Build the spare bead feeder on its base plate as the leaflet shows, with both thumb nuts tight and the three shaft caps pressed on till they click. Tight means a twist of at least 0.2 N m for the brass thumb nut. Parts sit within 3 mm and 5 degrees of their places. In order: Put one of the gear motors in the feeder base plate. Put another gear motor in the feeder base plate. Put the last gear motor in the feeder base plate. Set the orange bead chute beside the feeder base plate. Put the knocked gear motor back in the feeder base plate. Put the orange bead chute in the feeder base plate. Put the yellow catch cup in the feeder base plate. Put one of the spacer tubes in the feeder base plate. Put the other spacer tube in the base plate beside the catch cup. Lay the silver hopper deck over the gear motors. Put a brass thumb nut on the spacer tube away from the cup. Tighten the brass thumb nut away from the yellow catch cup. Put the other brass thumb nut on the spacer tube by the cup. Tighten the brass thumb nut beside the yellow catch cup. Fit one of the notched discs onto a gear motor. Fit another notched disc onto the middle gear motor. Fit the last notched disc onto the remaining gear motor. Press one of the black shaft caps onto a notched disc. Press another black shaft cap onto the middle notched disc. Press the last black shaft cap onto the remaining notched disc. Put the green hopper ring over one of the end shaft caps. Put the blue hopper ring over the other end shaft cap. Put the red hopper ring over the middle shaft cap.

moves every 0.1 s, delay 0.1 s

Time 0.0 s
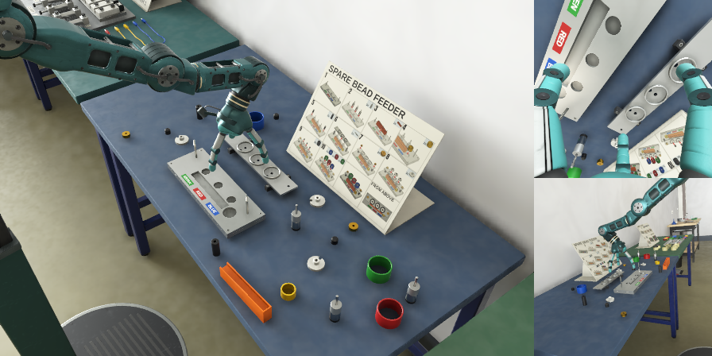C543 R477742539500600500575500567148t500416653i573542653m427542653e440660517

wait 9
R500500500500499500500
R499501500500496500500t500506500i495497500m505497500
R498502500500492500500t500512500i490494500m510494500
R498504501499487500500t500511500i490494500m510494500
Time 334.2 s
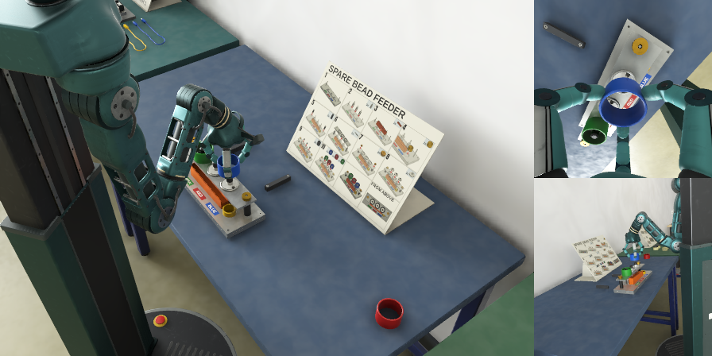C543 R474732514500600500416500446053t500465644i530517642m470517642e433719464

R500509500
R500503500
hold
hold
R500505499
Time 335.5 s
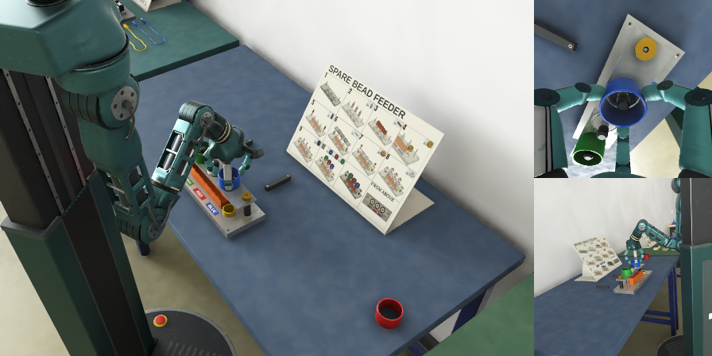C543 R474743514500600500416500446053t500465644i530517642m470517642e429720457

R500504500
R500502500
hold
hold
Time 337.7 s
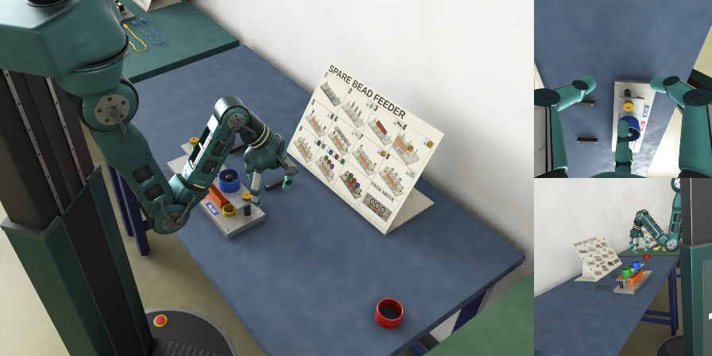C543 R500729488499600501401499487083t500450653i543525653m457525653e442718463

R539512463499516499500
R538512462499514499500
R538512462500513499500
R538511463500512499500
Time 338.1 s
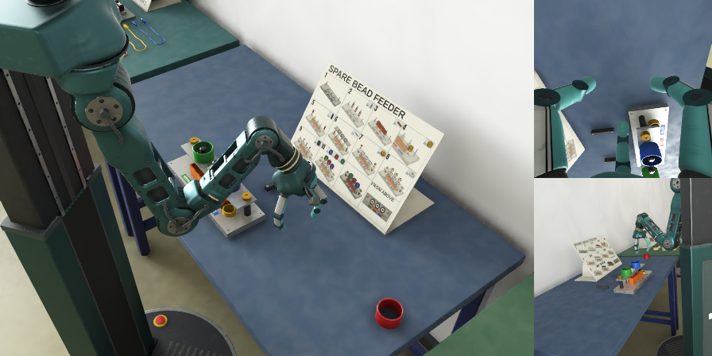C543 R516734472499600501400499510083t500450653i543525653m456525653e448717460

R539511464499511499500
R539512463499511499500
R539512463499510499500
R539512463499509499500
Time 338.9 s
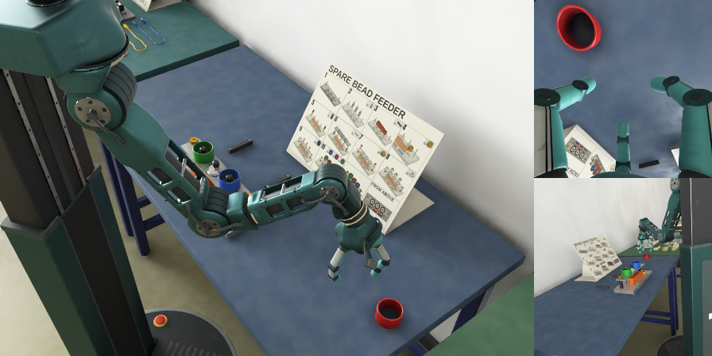C543 R549744440499600501407499538084t500450653i543525653m456525653e469709452

R535511467499506499500
R531510470500505499500
R525507476500503499500
R518505484499502499500
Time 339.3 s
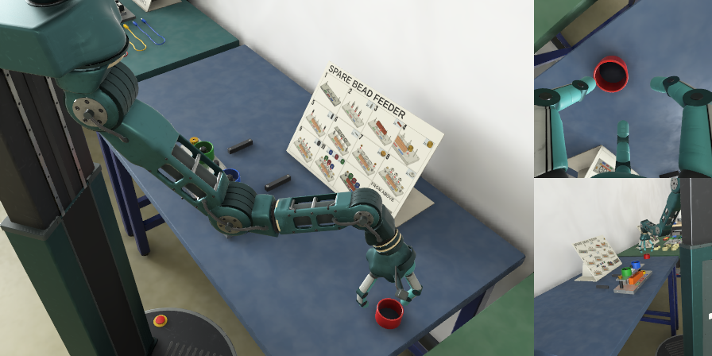C543 R563748426499600501411498545084t500450653i543525653m456525653e482699445

R509503492
R503501498
R501500500500500499500
R500500501
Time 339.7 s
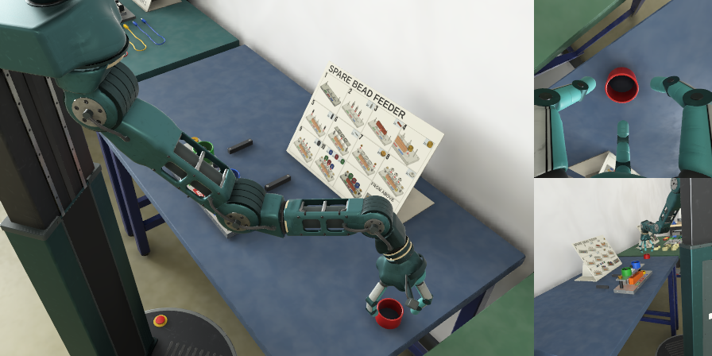C543 R567749423499600500411499546084t500450653i543525653m456525653e487695443

R500502501t500503500i498499500m502499500
R501512501t500505500i496497500m504497500
R501522501t500505500
R501528501t500505497i496497498m504497499
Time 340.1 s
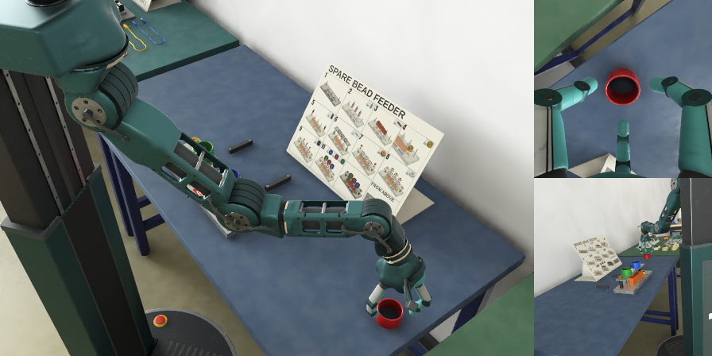C543 R567752423500600500411500546077t500453653i541524653m459524653e487695443

R501528501t500505495i495497495m504497496
R500520500t500505494i495497494m504497495
R499511500t500505493i496498493m504498493
R499505500t500505493i497498493m504498493
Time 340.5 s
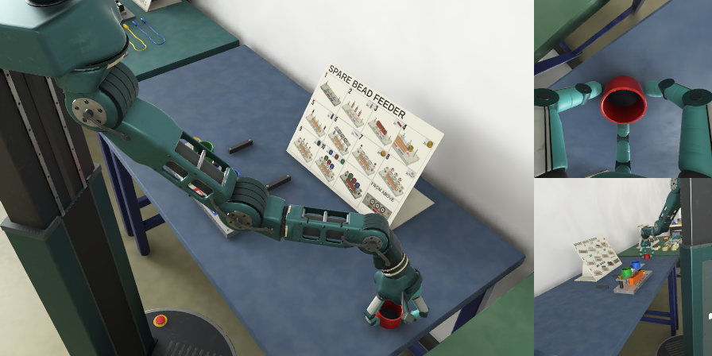C543 R567762424499600500411499546063t500460647i534520647m465520648e488694443

Rt500504494i497498493m504498493
R500500500i496498493m504498493
Rt500501500i499500500m501500500
Rt500501505i495497501m505497501
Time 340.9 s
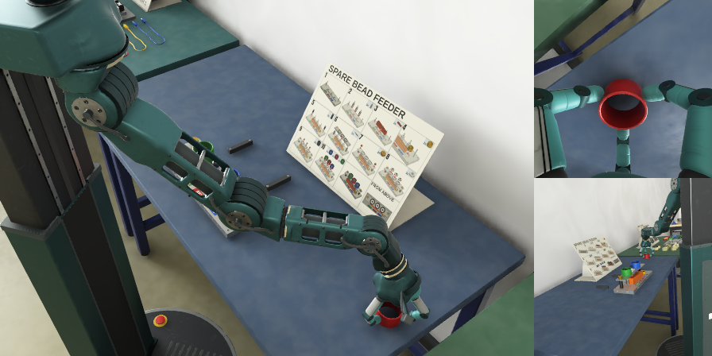C543 R567763424500600500411500546055t500464640i531518639m469518640e487694443

Rt500506503i491495499m510494499
Rt500509500i487493496m513492496
Rt500510497
R500499500
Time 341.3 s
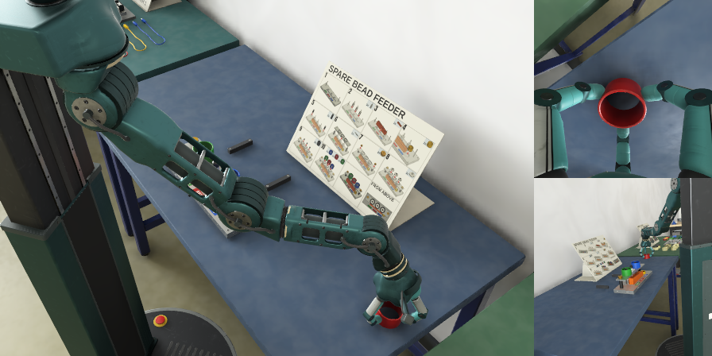C543 R567763424500600500411500546053t500465645i530517641m470517642e488694443

R499497501m511493496
R494491507
R487485514500499500500t500510496i489493496
R476482524500497500500
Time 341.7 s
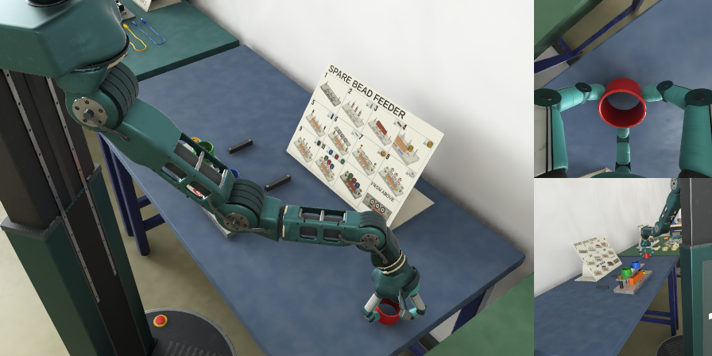C543 R566760426500600500411500546053t500465645i530517641m470517642e486696444

R468483531500496500500
R464486536500495500500
R464488537500495501500
R464488536500495501500
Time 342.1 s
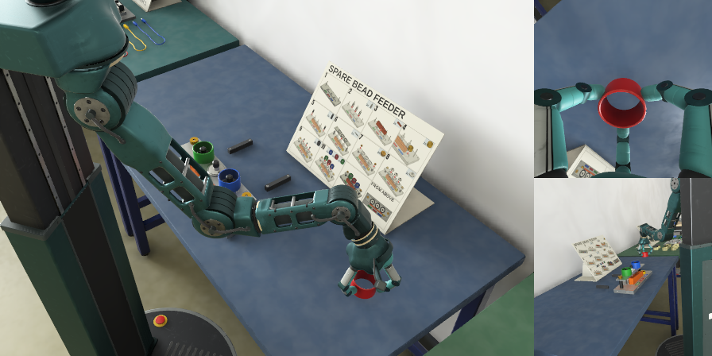C543 R552753439501600500408501540053t500465645i529517641m470517642e472707450

R464488536500494501500
R464489537500493501500t500511495i490493496m510493496
R464489537500492501500
R464488537501491501500
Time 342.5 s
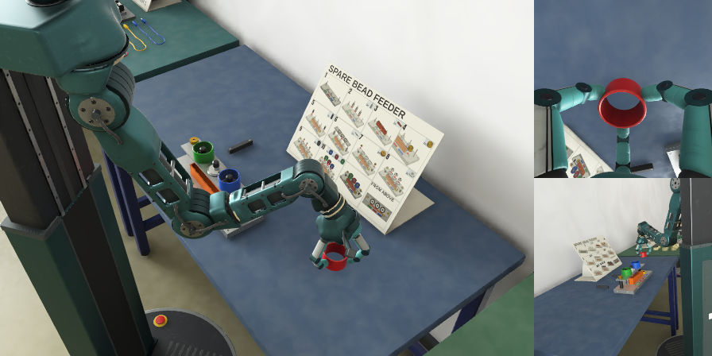C543 R536748455501600500405501531052t500465645i530517641m470517642e459714456

R464488536501491501500
R464489536500490501500i490493496m510493496
R464489537500489501500i490493496m510493496
R464489537500489501500i491493497m510493497
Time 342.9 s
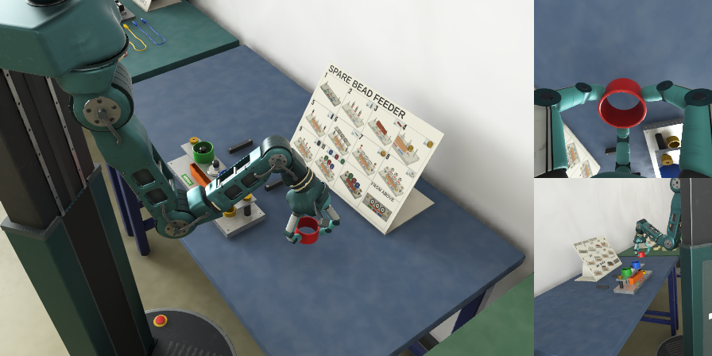C543 R521743471501600500402501518052t500465645i530517641m470517642e448717459

R464488537500488501500i491493497m510493497
R464488537501487501500i491493496m510493496
R464489537501486501500i490493496m510492496
R464489538500485501500i491493496m510492496
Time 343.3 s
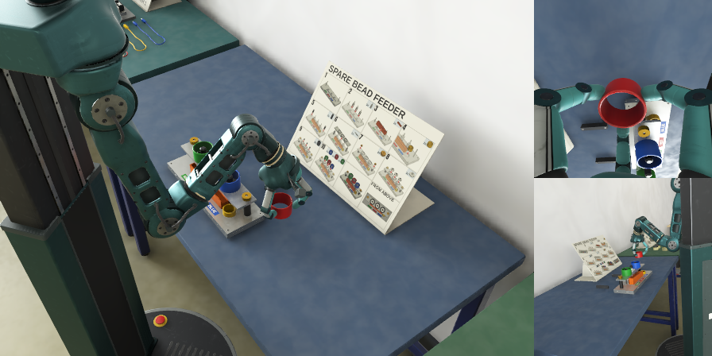C543 R505738487501600500400501499053t500465645i530517642m470517643e440718460

R464488538500484501500i491493497m510492496
R464488538500484501500i491493497m510492496
R465488537501484501500i491493497m510492496
R465488537501483501500i491493496m510492496
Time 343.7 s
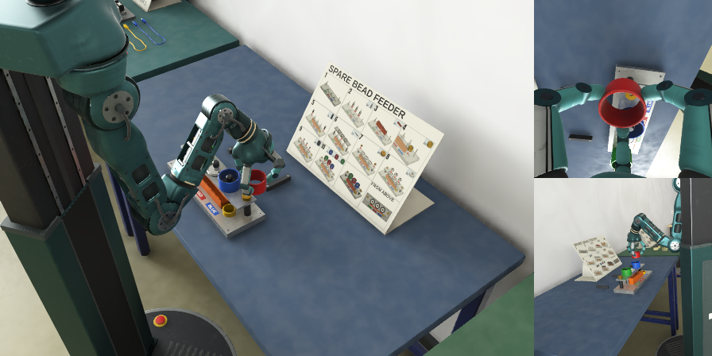C543 R489733503501600499403501476053t500465645i530517642m470517643e437719463

R464489538500483501500i491493496m510492496
R464490538500483501500i491493496m510492496
R465493538501483501500i491493497m510492497
R468503534501485501500i491493497m509492497
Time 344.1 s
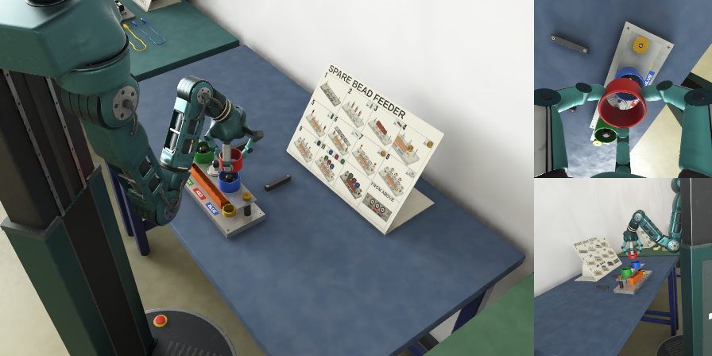C543 R474728518501600500412501453053t500465645i530517642m470517643e436718469

R473512528500489501500i491493497m510492496
R483518517500493501500i491493497m510492496
R493519508i491493496m510492496
R498512503i491493496m510492496
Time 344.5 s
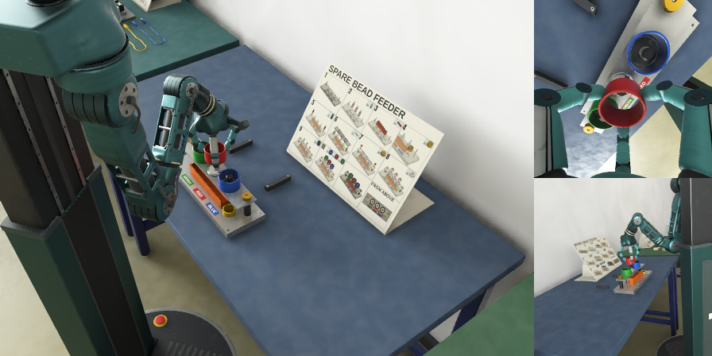C543 R464734528500600499420500440053t500465645i530517642m470517643e433718471

Ri491493496m509492496
Ri491493497m509492496
Ri491493497m509492496
R500501500i491493497m509492496
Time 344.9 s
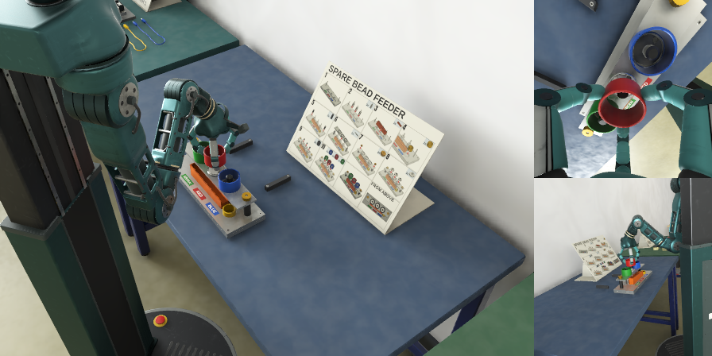C543 R464736529500600500420500441053t500465645i530517642m470518643e432718469

R501505499i491493496m509492496
R501509499i491493496m509492496
R501509500i491493496m509492496
R500508500i491493496m509492496
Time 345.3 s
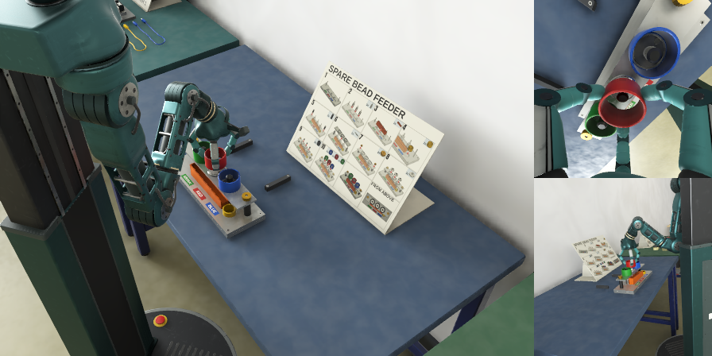C543 R464738529500600500420500440053t500465645i530517642m470518643e432718468

R500510500i491493496m509492496
R500511500i491493496m509492496
R500510500i491493496m509492496
R500508500i491493496m509492496
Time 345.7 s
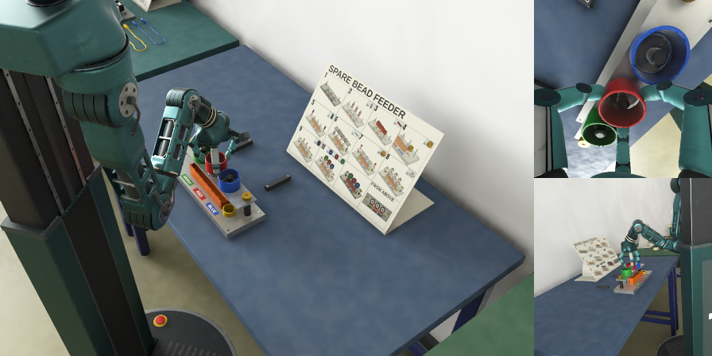C543 R464742529500600500420500441053t500465645i529517642m470518643e431719465

R501507500i492493497m509492496
R502507500i492494497m509492496
R502507499i492494497m509492496
Ri492494497m509492496
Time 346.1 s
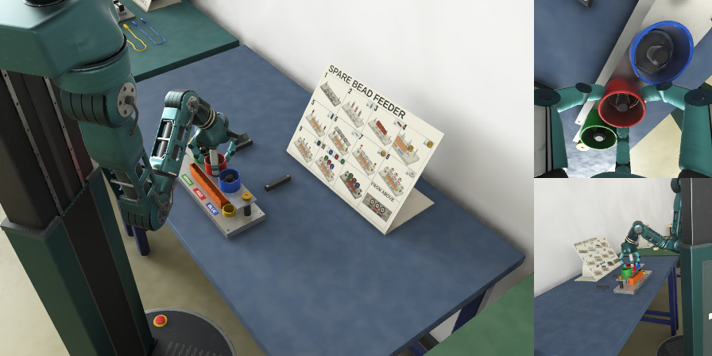C543 R463743529501600499419500441053t500465645i529517642m470517643e431719465

Ri492494497m509492496
Ri492494498m509492496
R503503499i492494498m509492496
R503494499t500510496i492494498m509492496
R502483499i492494498m509492496
R501475499t500511495i491493497m509492496
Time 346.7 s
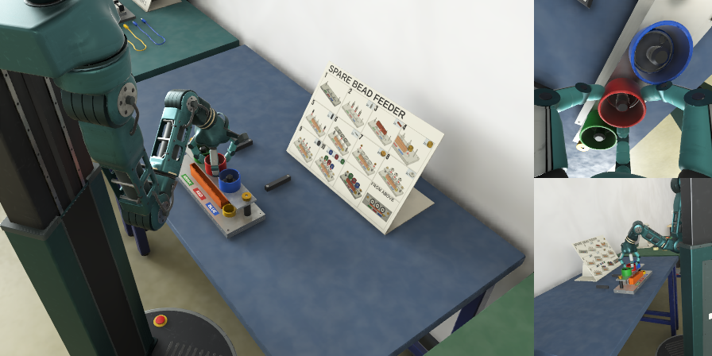C543 R464743529501600499419500441053t500465644i530517642m470518643e431719465

R500475500i491493496m509492496
R499488500i491493496m509492496
R499501501i491493496m509492496
R500505500i491493496m509492496
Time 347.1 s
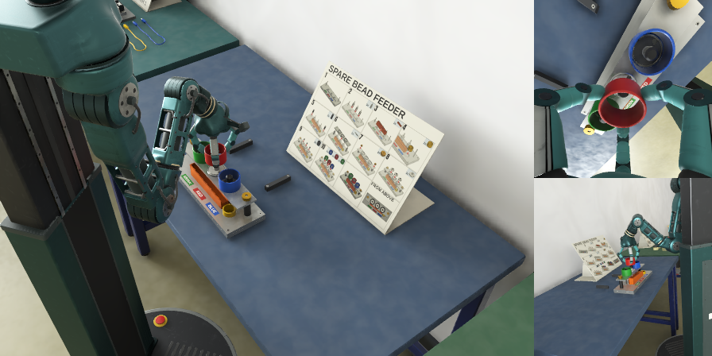C543 R464734529500600500420500441053t500465644i530517642m470518643e433718470

Ri491493496m509492496
Ri491493497m509492496
Ri491493497m509492496
R500501500i491493496m509492496
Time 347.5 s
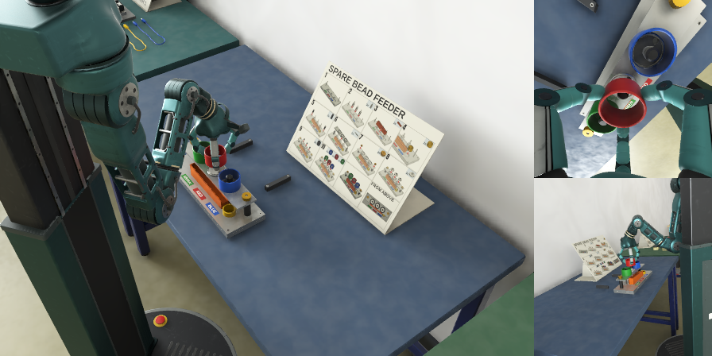C543 R464736529500600500420500441053t500465644i530517642m470518643e433718469

R500505500i491493496m509492496
R500509499i491493496m509492496
R500509499i491493496m509492496
R500508500i491493496m509492496
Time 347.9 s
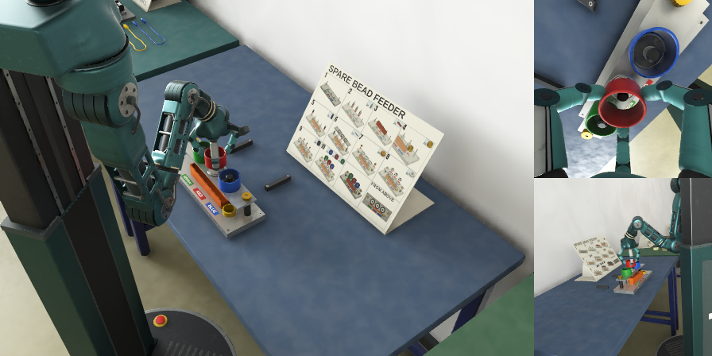C543 R464738529500600500420500440053t500465644i530517643m470518643e432718468

R500510500i491493496m509492496
R499512500i491493496m509492496
R500510500i491493496m509492496
R500508500i491493496m509492496
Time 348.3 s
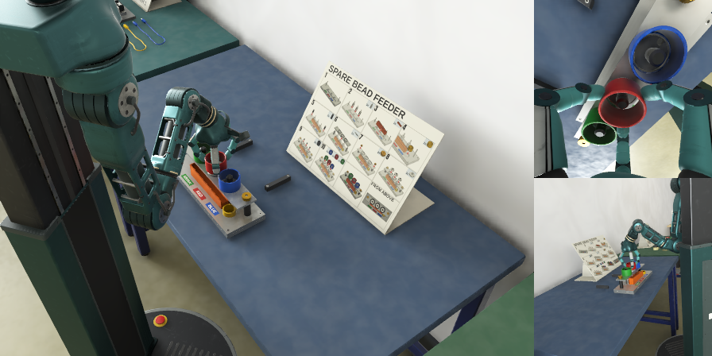C543 R464742529500600500420500441053t500465644i530517642m470518643e431719465

R501507500i492493497m509492496
R501508500i492494497m509492496
Rt500510496i492494497m509492496
Ri492494497m509492496
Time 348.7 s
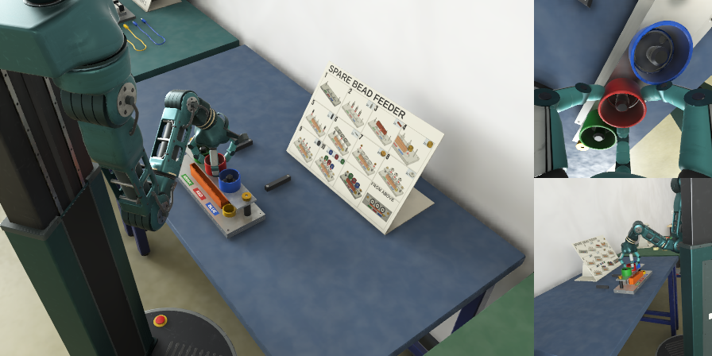C543 R463744529501600499419500441053t500465644i529517642m470518643e431719465

Ri492494497m509492496
Ri492494497m509492496
R503503499i492494498m509492496
R503493499i492494498m509492496
R502482499i492494498m509492496
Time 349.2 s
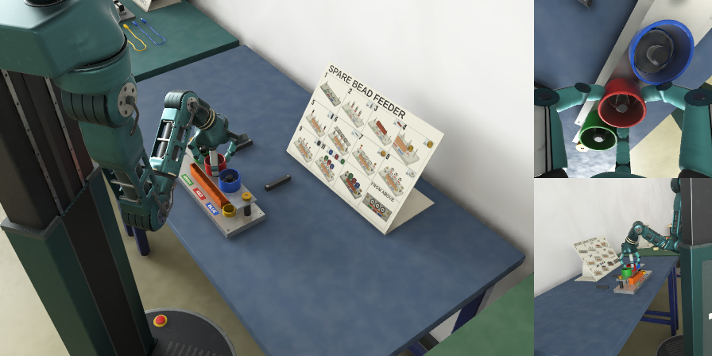C543 R463744529501600499419500441053t500465644i529517642m470517643e431719465

R501475499t500511496i491493497m509492496
R500476500i491493497m509492496
R499488500i491493496m509492496
R499501500i491493496m509492496
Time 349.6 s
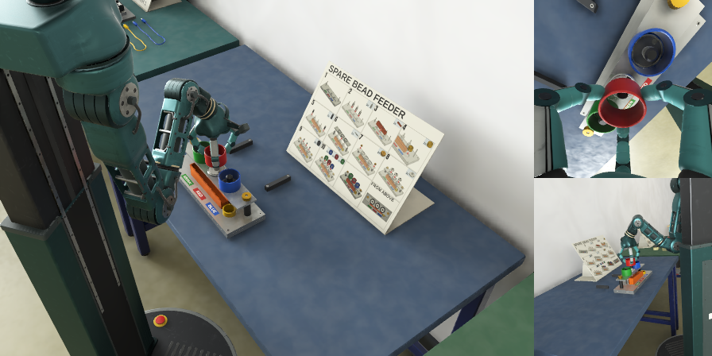C543 R464734529500600500420500441053t500465644i530517642m470518643e432718469

R500505500i492493496m509492496
Ri492493497m509492496
Ri492493497m509492496
Ri492493497m509492496
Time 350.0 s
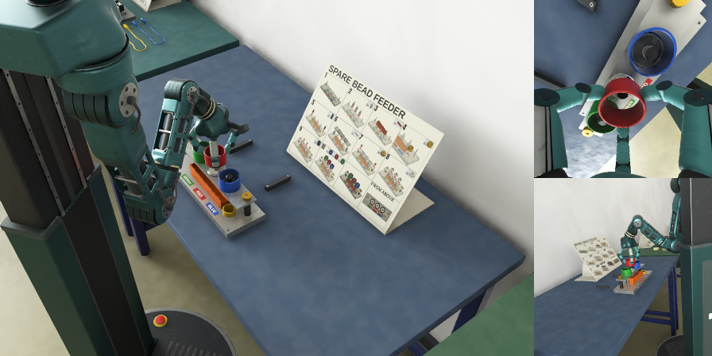C543 R464736529500600500420500441053t500465644i530517642m470518643e432718469

Ri491493496m509492496
R499505500i491493496m509492496
R499509499i492493496m509492496
R500510499i492493497m509492496
R500508500i492493497m509492496
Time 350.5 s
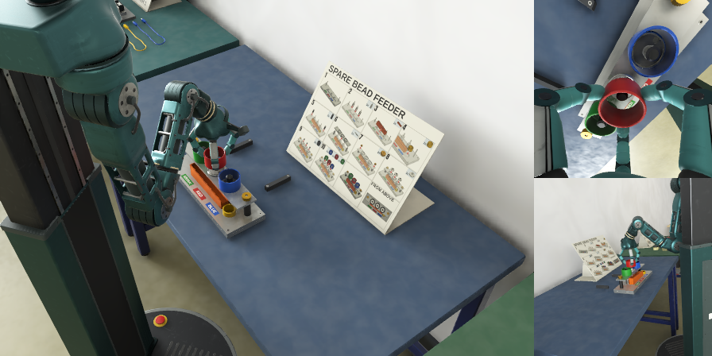C543 R464738528500600500420500441053t500465644i530517642m470518643e432719468

R500509500i492493497m509492496
R500511500i491493496m509492496
R500510500i491493496m509492496
R500508499i492493496m509492496
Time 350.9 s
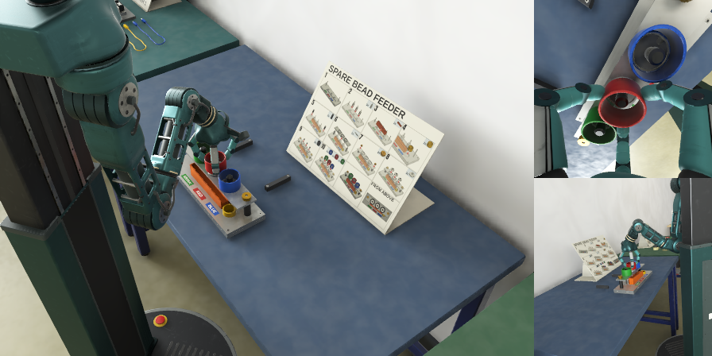C543 R464742528500600500420500440053t500465644i530517642m470518643e431719465

R500507499i492493497m509492496
R501508500i492494497m509492496
Ri492494497m509492496
R502506499t500510496i492493497m509492496
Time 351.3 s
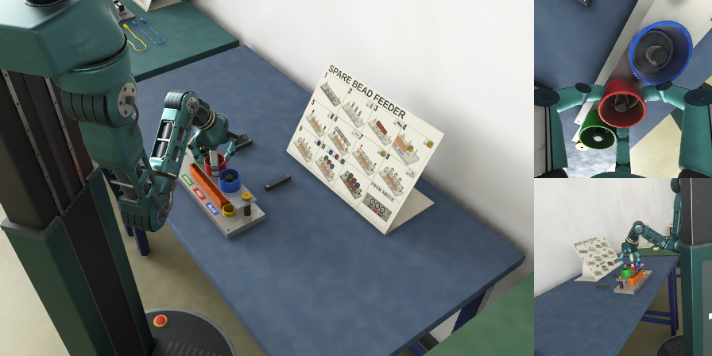C543 R463744529501600500419500441053t500465644i529517642m470518643e431719464

Ri492493497m509492496
Rt500511496i492493497m509492496
R501502499t500508498i494495498m507494498
Rt500503499i498498499m502498499
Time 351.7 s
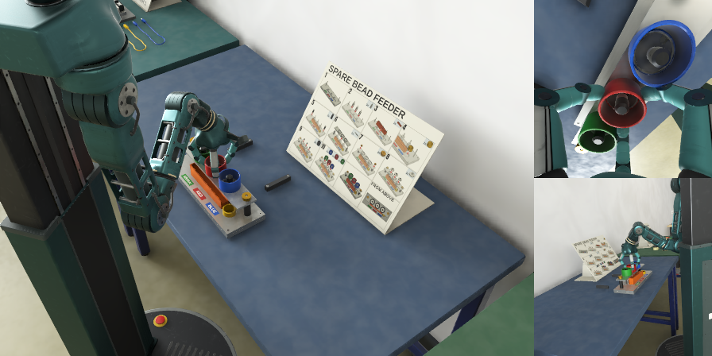C543 R463745529500600500419500441053t500465644i529517642m470517643e431719464

R501501499t500500501i500500501m500500501
Rt500499501i501501502m499501502
R501500499t500498503i502501503m499501503
R501499499t500499503i503501504m498501504
R502496500t500499503i503502505m498501504
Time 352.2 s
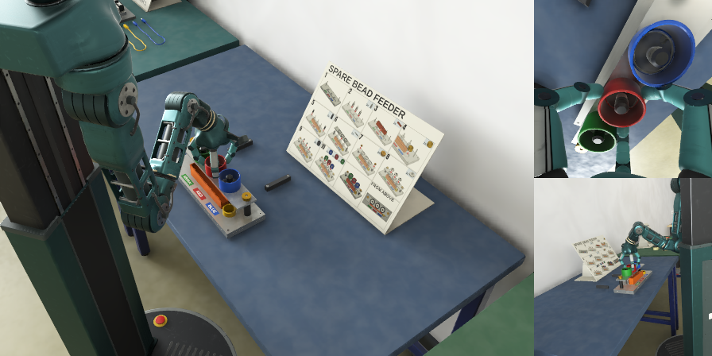C543 R463744528500600500419500441056t500462646i530517644m468518645e431719464

R502487500t500500502i503502504m500500502
R502475501i503502503
R504464507t500499501
R507457514t500498500i501500500m499501500
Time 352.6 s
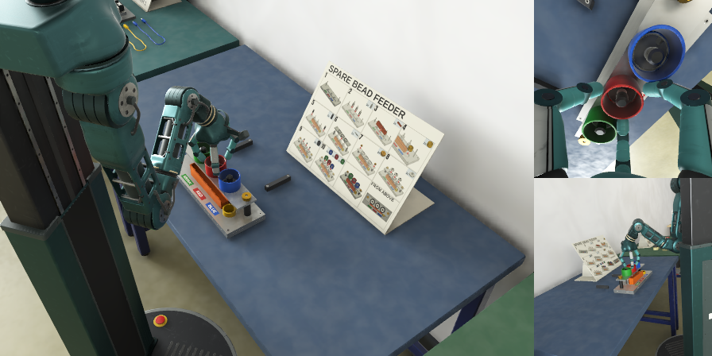C543 R464739529500600500419500441061t500462649i534520649m467519649e432719467

R512457523m498501500
R515462529i501500499
R516468530t500499499
R516473528m499501500
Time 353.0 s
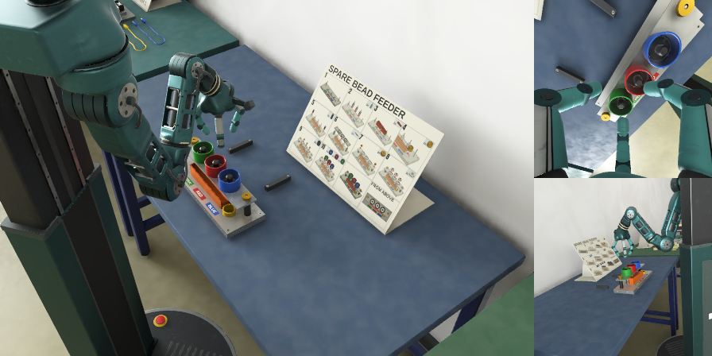C543 R469721538500600500420500440063t500460649i534520649m466520649e439713486

R512480522
R508486515
R504492508501500499500
R502497502i501500500
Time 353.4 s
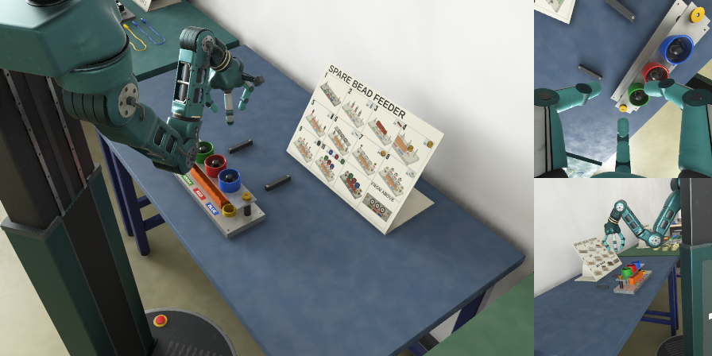C543 R474712547500600499420499440065t500459648i535520649m465520649e445705498

hold
hold
hold
hold
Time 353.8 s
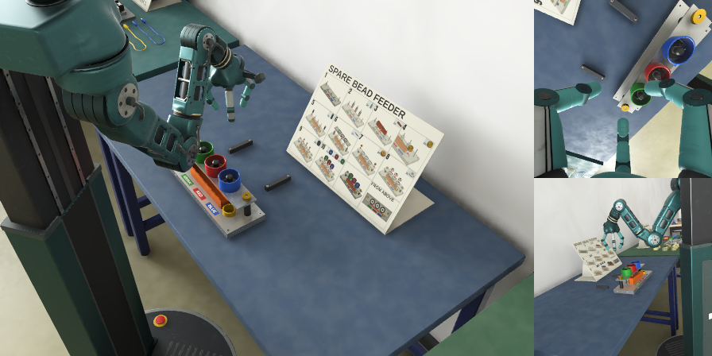C543 R474711548500600500420500440065t500459648i536521649m465520649e445705499

hold
hold
hold
hold
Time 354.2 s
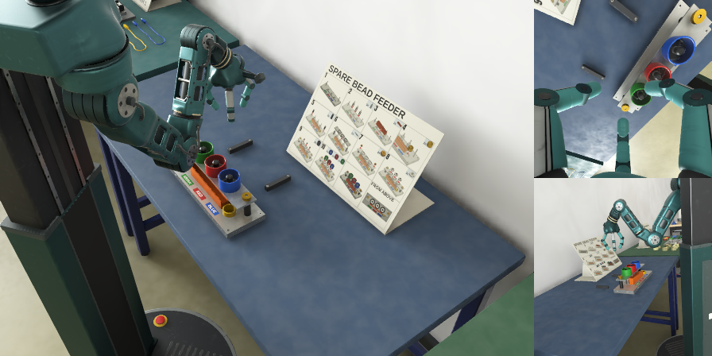C543 R474711548500600500420501440065t500459648i536521649m465520649e445705498

hold
hold
hold
hold
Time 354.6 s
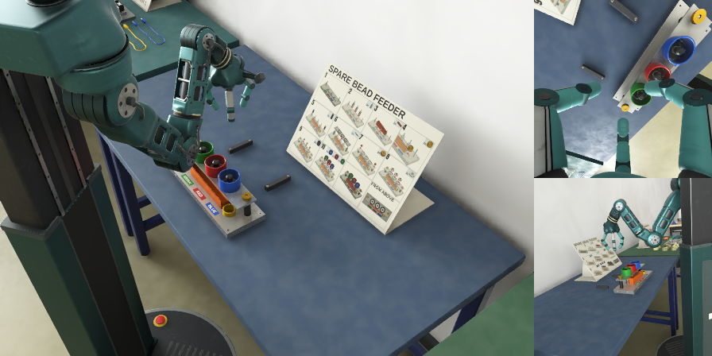C543 R474711548500600500420501440065t500459648i536521649m465520649e445705498

done
